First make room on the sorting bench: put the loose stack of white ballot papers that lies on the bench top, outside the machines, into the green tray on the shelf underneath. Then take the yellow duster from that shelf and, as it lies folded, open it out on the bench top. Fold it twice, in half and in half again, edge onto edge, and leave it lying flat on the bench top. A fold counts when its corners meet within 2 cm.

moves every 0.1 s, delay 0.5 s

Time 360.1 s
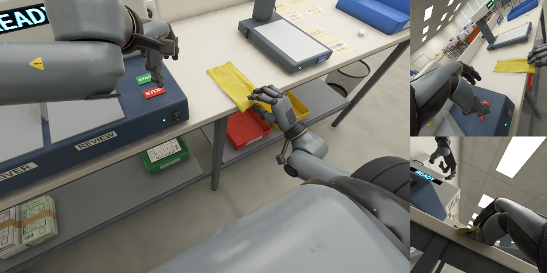C556 R538613359434527570487404524011t517531624i524557625m506559625r486559621e609586250 L477570343504598517479518404064t517493623i527413625m506413625r487460567e395518259 E472556

Rt500505499i500498499m500497499r500496500
Rt501509497i500494498m500497498
Rt502514496i499492497m500495498
Rt502517495i499491497m500495498
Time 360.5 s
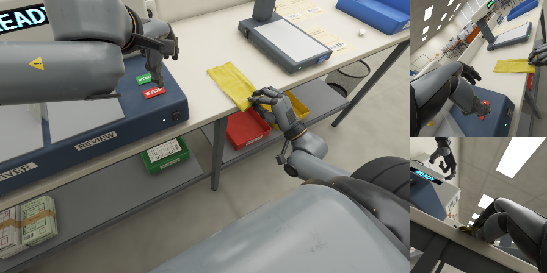C556 R538613359434527570487404524000t517535624i524551625m506553625r487553621e609586250 L477570343504598517479518404064t517493623i527413625m506413625r487460567e395518259 E472556

hold
Rm500495497
hold
hold
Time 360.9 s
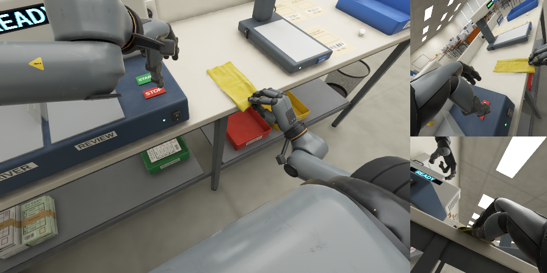C556 R538613359434527570487404524000t516535625i524550625m506550625r487548621e609586250 L477570343504598517479518404064t517493623i527413625m506413625r487460567e395518259 E472556

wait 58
R499493502493500496500
R497487505486500493500
R496484505484500491500
R496484506484500491500
R496485508483500491500
R495486510483500491500
